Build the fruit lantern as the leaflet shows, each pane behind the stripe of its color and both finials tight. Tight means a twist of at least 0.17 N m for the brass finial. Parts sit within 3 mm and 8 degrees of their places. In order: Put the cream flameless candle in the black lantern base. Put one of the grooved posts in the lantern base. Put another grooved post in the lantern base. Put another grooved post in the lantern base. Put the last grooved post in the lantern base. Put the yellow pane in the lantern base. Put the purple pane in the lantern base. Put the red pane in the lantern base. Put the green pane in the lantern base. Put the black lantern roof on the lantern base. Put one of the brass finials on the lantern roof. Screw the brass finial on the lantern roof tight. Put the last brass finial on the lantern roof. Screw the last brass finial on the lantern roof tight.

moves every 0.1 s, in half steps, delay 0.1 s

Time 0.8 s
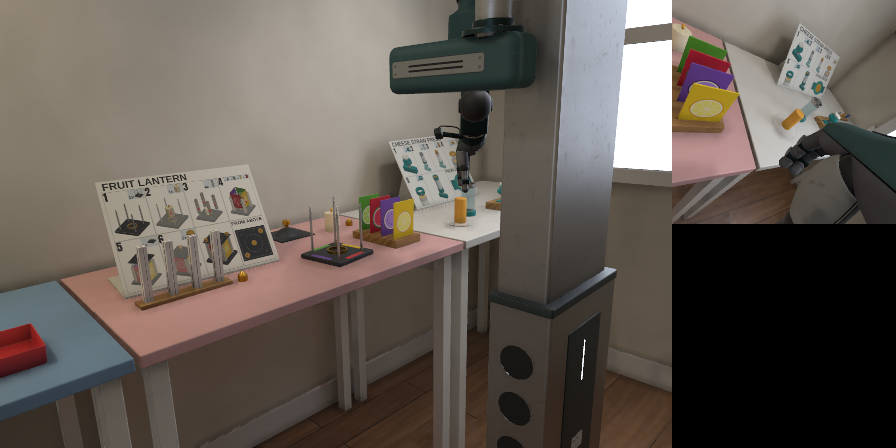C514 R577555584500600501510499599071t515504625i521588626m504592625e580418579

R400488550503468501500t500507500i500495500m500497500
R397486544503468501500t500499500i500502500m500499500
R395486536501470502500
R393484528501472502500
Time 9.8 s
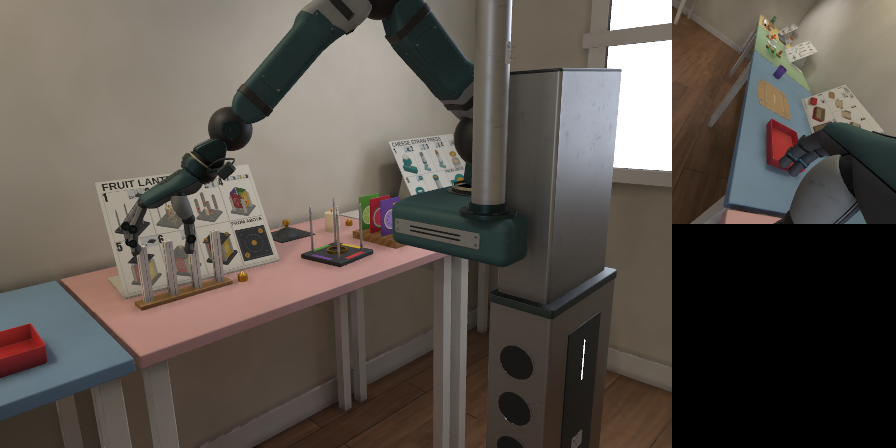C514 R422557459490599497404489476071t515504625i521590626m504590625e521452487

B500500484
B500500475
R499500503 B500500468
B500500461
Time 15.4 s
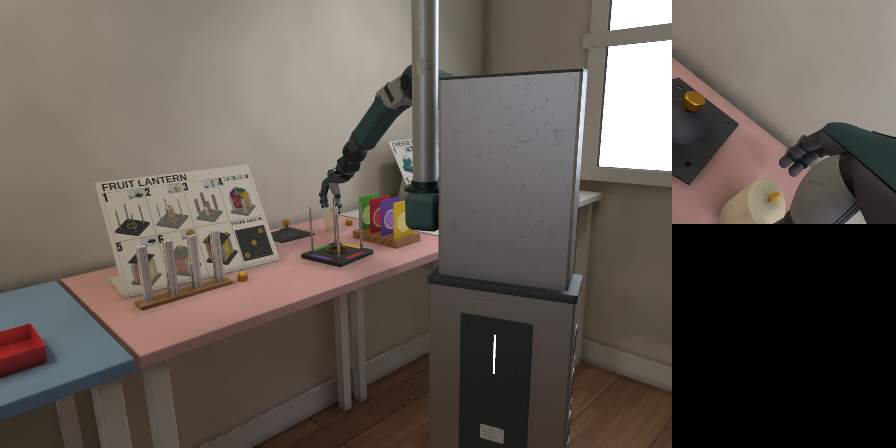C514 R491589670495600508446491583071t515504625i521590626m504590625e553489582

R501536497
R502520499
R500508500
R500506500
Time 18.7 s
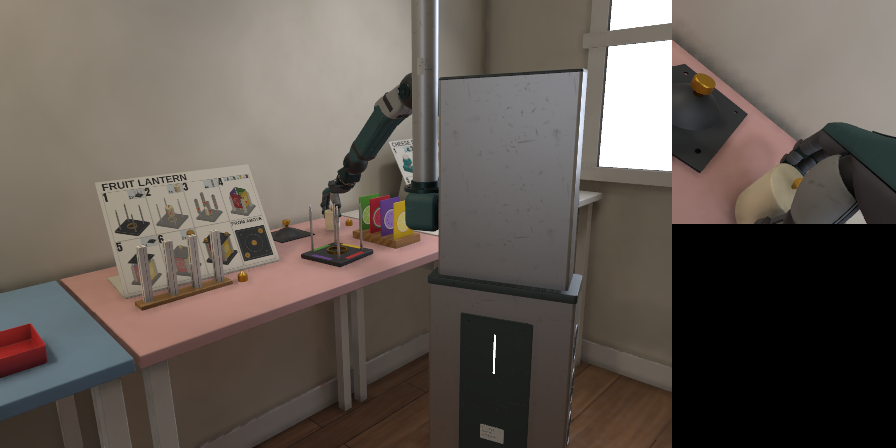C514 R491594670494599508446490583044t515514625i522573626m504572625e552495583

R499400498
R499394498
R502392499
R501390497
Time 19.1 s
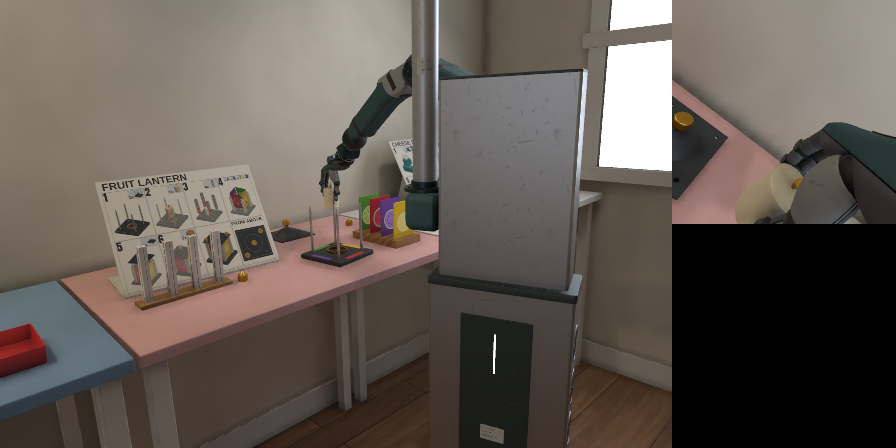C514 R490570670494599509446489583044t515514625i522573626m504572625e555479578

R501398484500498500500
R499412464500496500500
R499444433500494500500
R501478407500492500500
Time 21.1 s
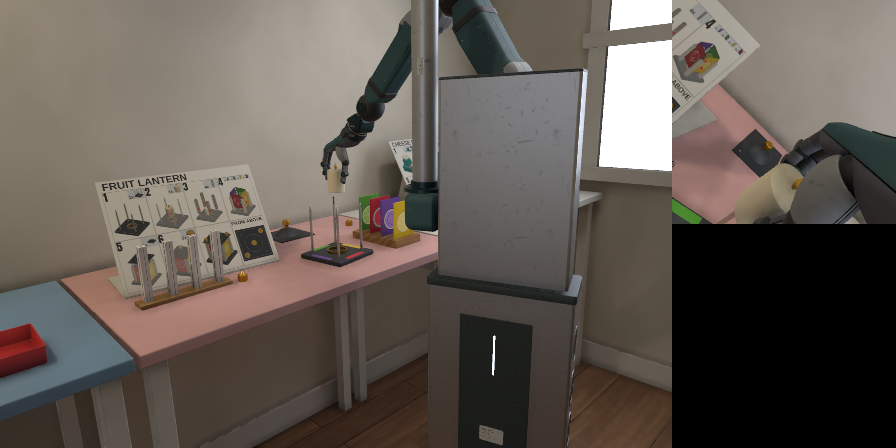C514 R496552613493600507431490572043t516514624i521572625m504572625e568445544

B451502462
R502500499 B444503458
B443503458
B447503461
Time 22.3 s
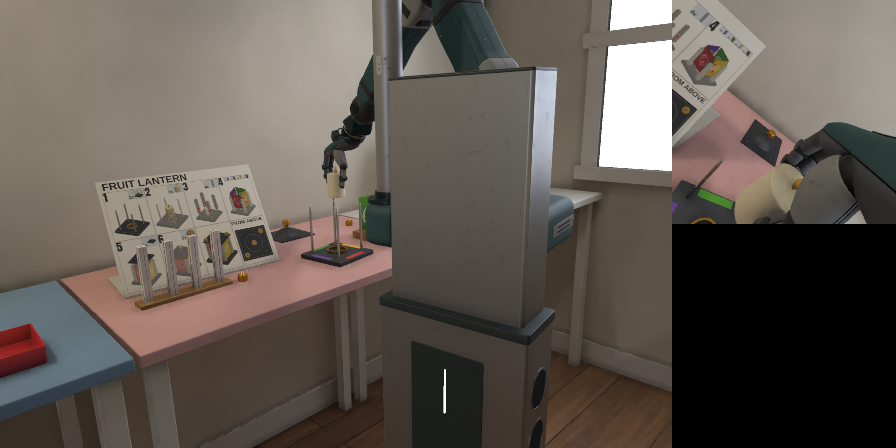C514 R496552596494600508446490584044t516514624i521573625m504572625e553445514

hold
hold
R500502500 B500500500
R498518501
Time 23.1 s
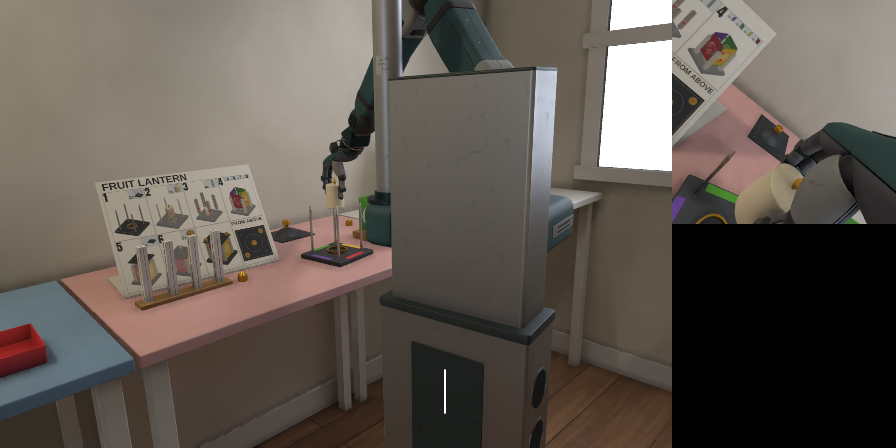C514 R495565596495600507446492584044t516514624i521573625m504572625e549450521

R500582500
R502582499t499512499
R502578499
R502562499
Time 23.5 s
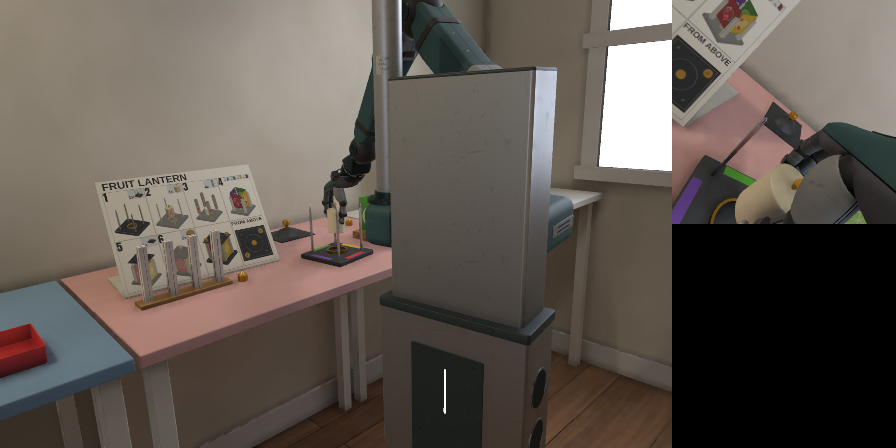C514 R495580596495600507446492584044t515514624i521573625m504572625e544456528

R500546500
R500528500
R500514500
R502506499
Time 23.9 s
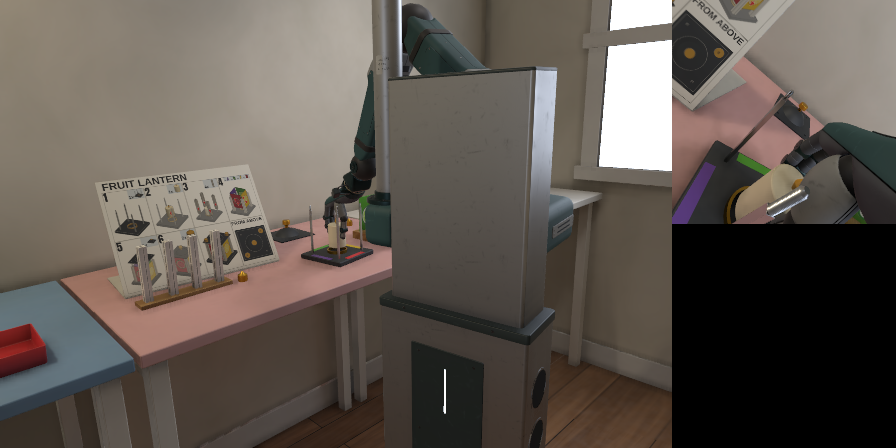C514 R495589596495600507446491584044t515514624i521572625m504572625e541463533

R502504499
hold
hold
hold
R499504498
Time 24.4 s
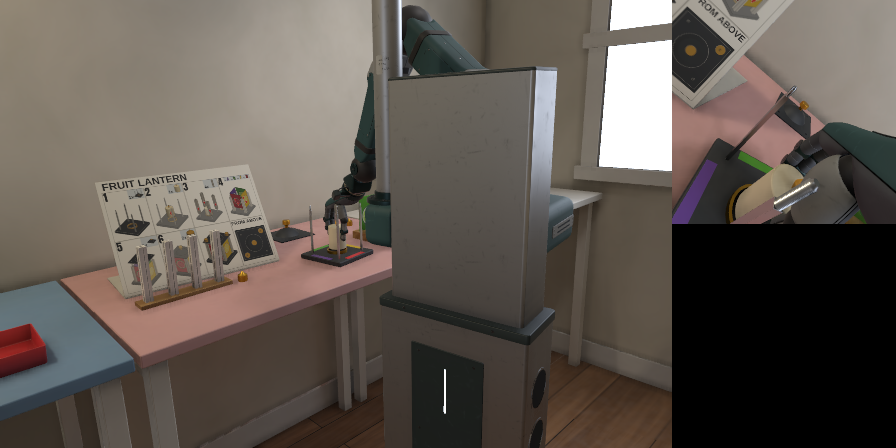C514 R495590596495600507446491584044t515514624i521572625m504572625e540464534

R497508499
R498510501
R498510501
R500508500
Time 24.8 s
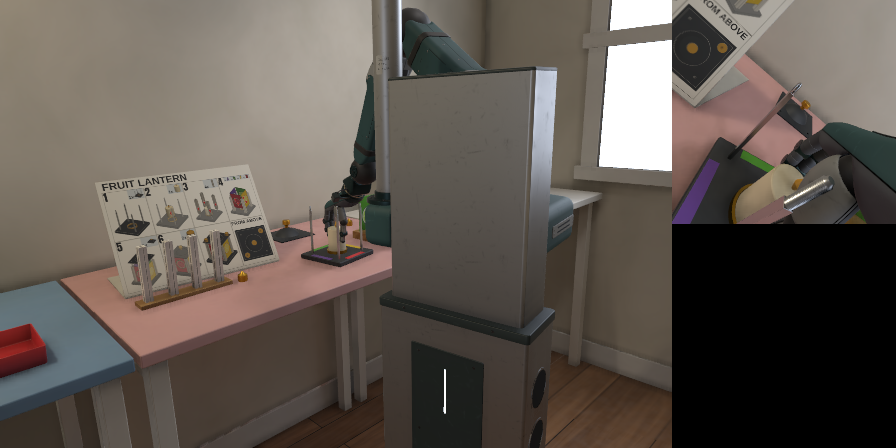C514 R495592596495600507446491584044t515514624i521572625m504572625e540465534

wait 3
Rt500506499i500496499m500498499
Rt500501500i500499500m500499500
Rt500498500i500502500m500502500
Rt500496500i500505500m500505500
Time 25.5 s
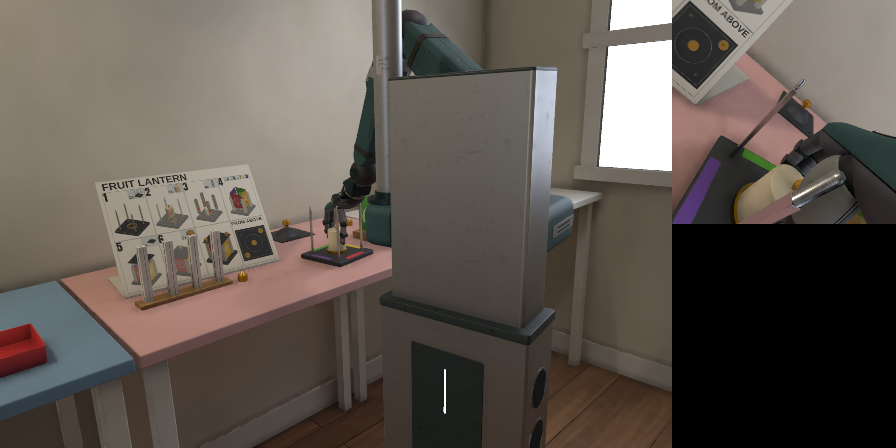C514 R495593596495600507446491584045t515512624i521573625m504572625e539466535

Rt500491500i500514500m500512500
Rt500493500m500513500
Rt501498500i500508500m500509500
Ri500502500m500503500
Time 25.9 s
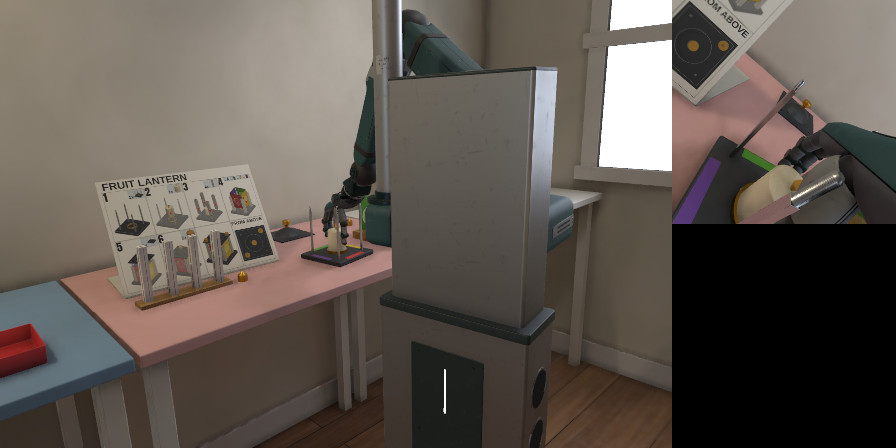C514 R495592596495600507446491584066t515505625i521586626m504586625e540466535

R500486500t500502500
R500462500
R500436500t500501500
R500416500
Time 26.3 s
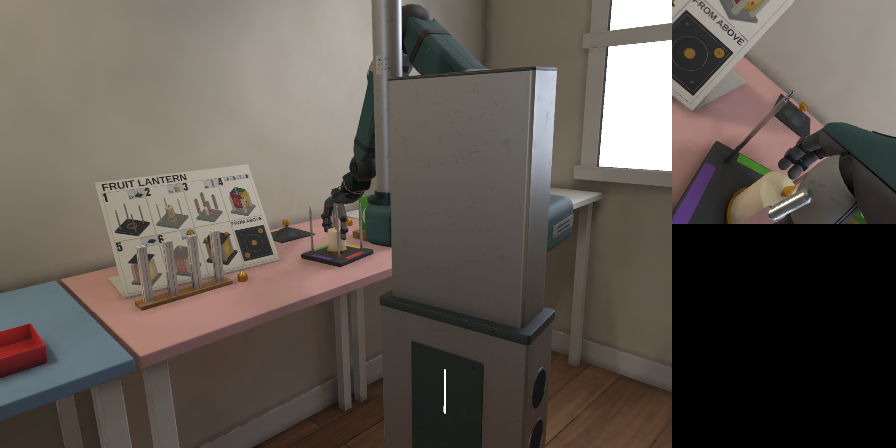C514 R495585597495600507446491584065t515507624i521587626m504586625e542461531

R500406500
R499402498
R492402497499498498500
R480408492499496498500
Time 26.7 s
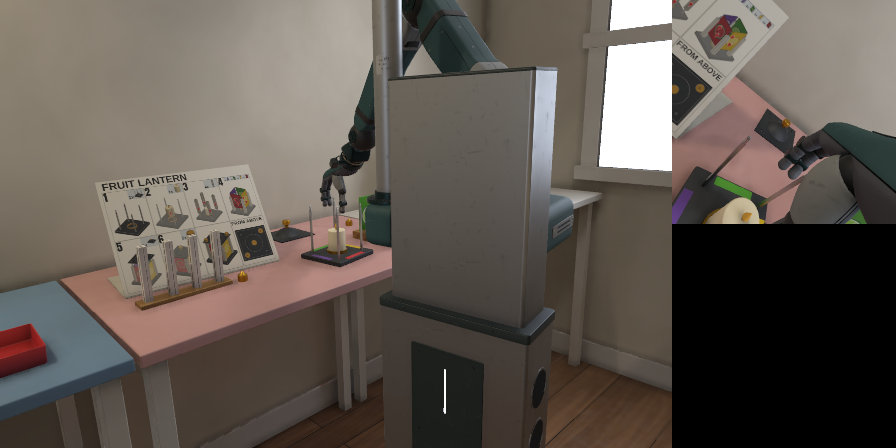C514 R494565596495600507446491583064t515507624i521587626m504586625e548450521

R457432486497492499500
R427468477496486497500
R408492471495482496500
R406500466496482497500
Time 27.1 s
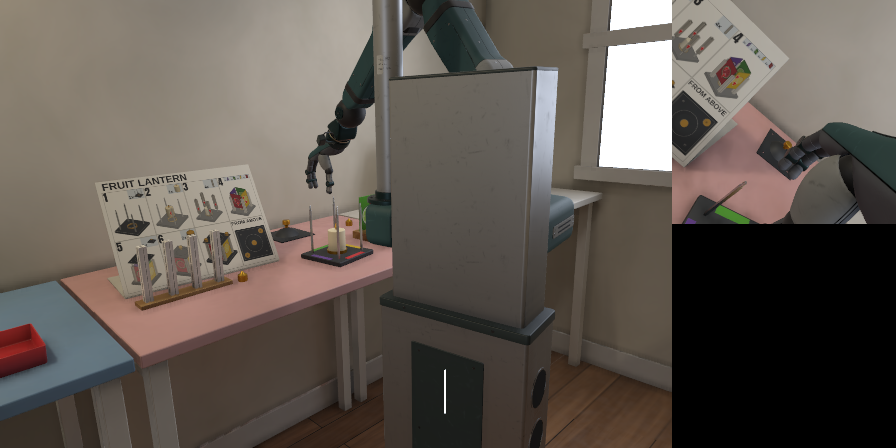C514 R481556592496600504438494578064t515507624i521587626m504586625e546449517

R408500458496482497500
R410502452496482497500
R411504449496482497500
R411504445498482496500
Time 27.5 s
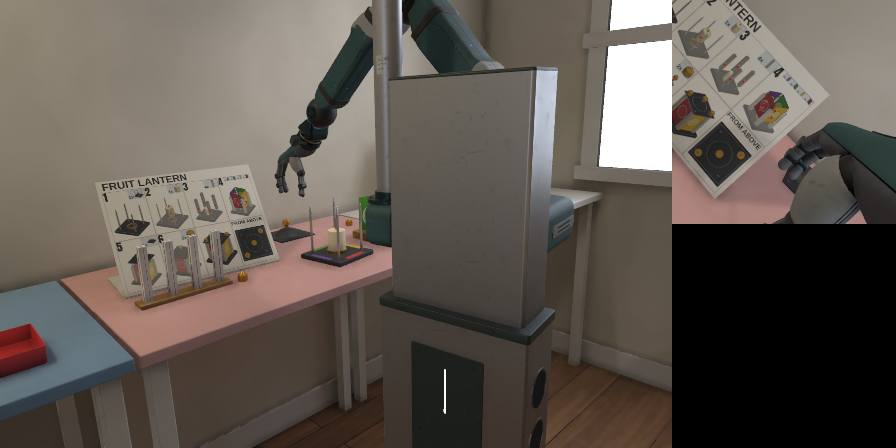C514 R464556584498600502429498570064t515507624i521587626m504586625e540451516

R421502448499484498500
R439500457499488498500
R463500472499492498500
R482500487
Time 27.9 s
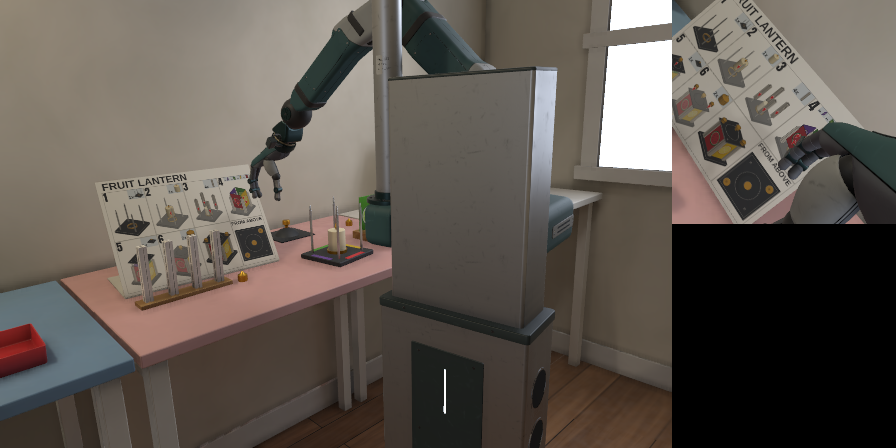C514 R450556575500600500422500562064t515507624i521587626m504586625e532455514

hold
hold
hold
B497500499
B489500496
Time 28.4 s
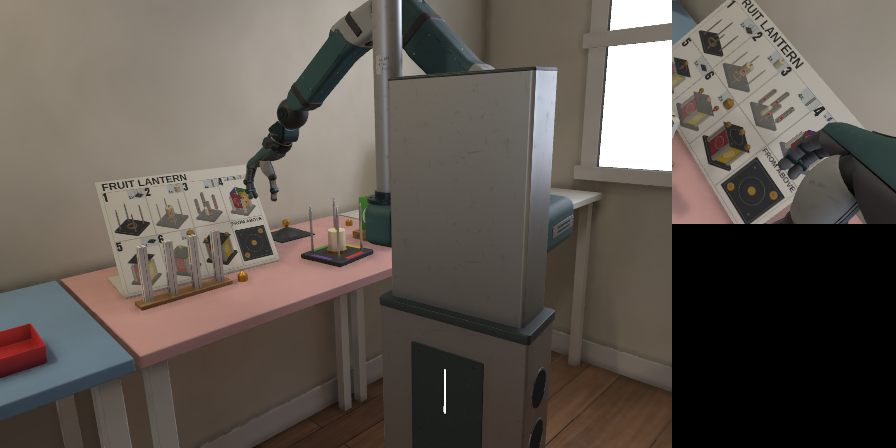C514 R448556574500600500421500561064t515507624i521587626m504586625e531455514

B476500491
B464500485
B453501481
R499500498500500500500 B445501478
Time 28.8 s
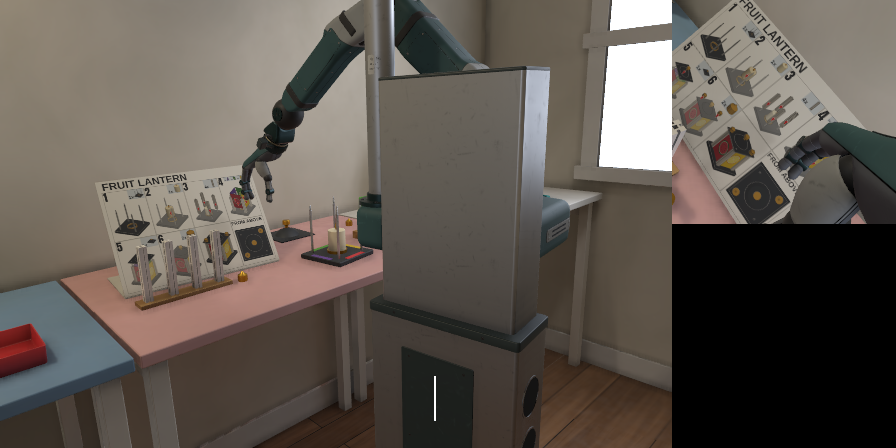C514 R445556570500600500423500563064t515507624i521587626m504586625e526455508

R503500501 B439501477
B436501475
B435502473
B436502474
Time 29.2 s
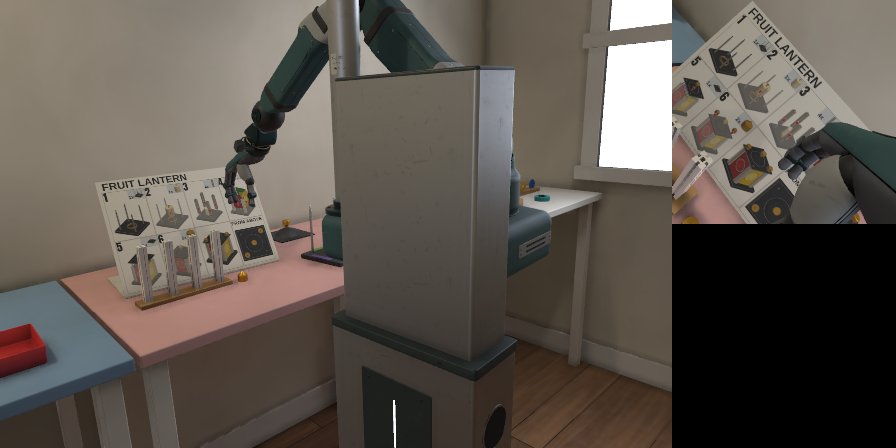C514 R436556559500600500427500569064t515507624i521587626m504586625e513455492

B441501477
B448501481
B457501483
R501498502 B467501487
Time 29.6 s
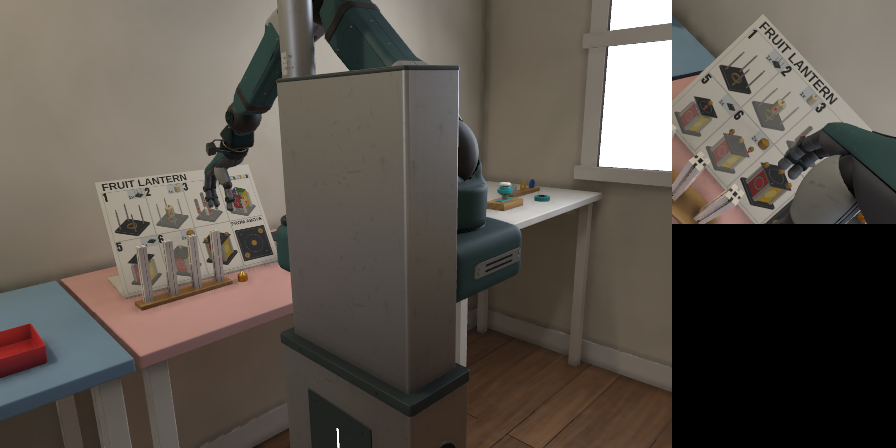C514 R425556550500600500432500574064t515507624i521587626m504586625e497455477

B480500493
hold
hold
hold
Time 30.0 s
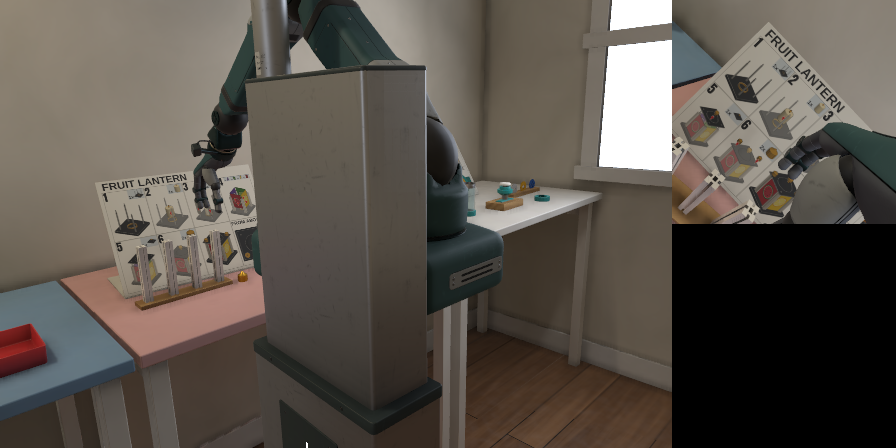C514 R421556546500600500434500575064t515507624i521587626m504586625e491455472

hold
hold
hold
R503506501t500501500m500499500
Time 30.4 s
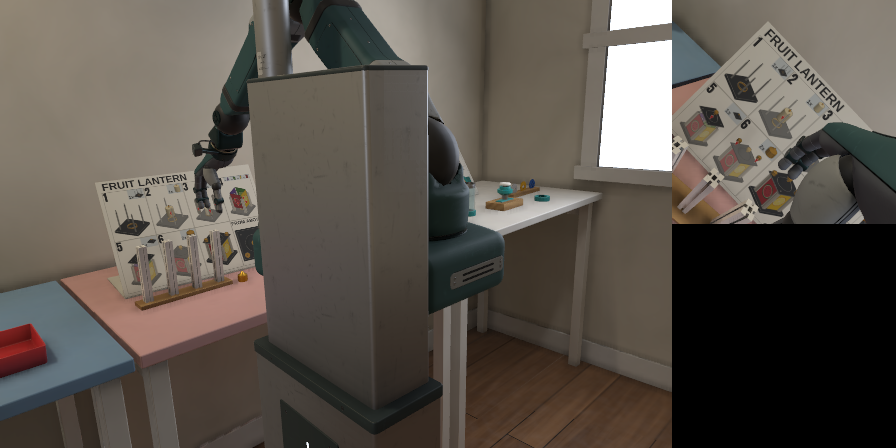C514 R421556546500600500434500575064t515507624i521587626m504586625e491455472

R500534500t500512500i500489500m500488500
R500564500
R500578500t500511500i500489500m500488500
R502574499t500503500i500494500
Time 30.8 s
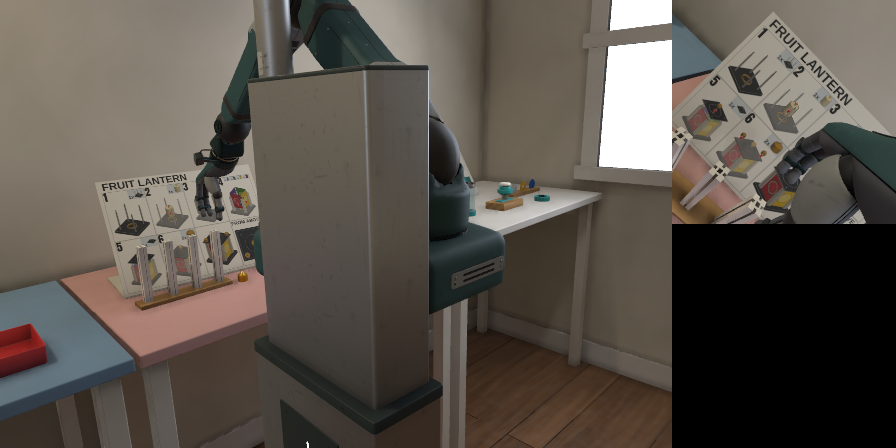C514 R421563546500600500434500575047t515515625i521578626m504577626e489458474

R502550499t500503500i500495500
R500526500t500503500
R500510500t500503499i500497499m500499499
R500506500t500502500i500500499m500500499
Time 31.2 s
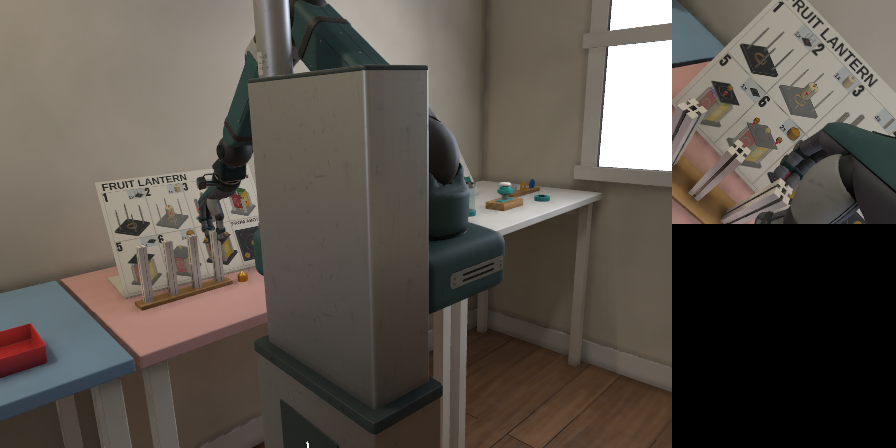C514 R421574547500600500434500575036t515520625i521571626m504571626e486463478

Ri500501500
Rm500501500
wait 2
Rt500506500i500495500m500496501
hold
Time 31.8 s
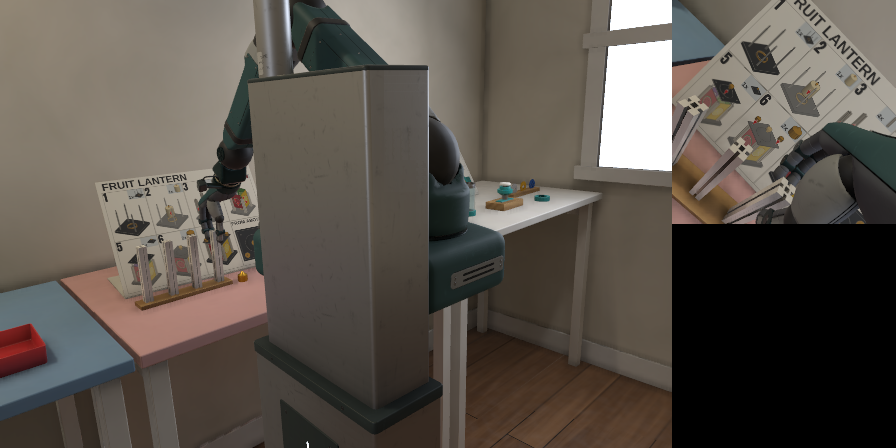C514 R421575547500600500434500575034t515522625i521572625m504571625e486464478

Rt500506500i500494500m500495500
Rt500505500i500495500m500494500
Rt500504500i500495500m500494500
Rt500504500i500494500m500495500
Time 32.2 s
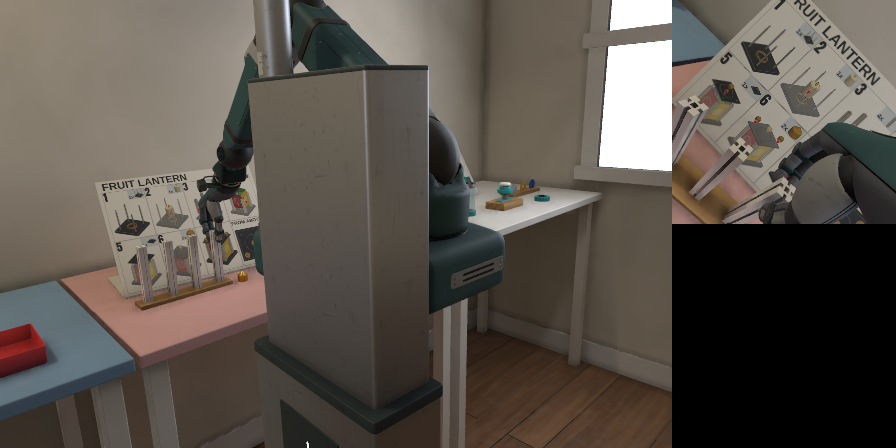C514 R421575547500600500434500575021t515529625i521565626m504566625e486464478

Rt500505500i500494500m500494500
Rt500501500i500498500m500499500
Rt500505498i500498499m500499499
Rt500507497i500497498
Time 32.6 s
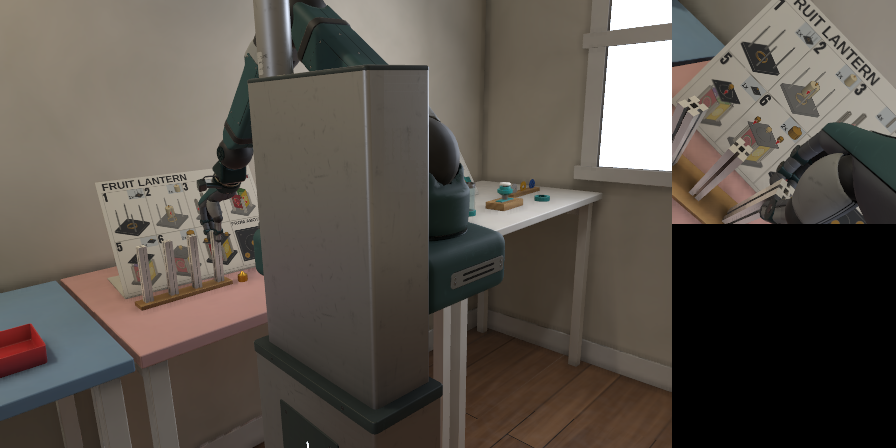C514 R421575547500600500434500575015t515531625i521561626m504561626e486464478

Rt500508498i500495499m500497499
Ri500495499m500496499
hold
hold
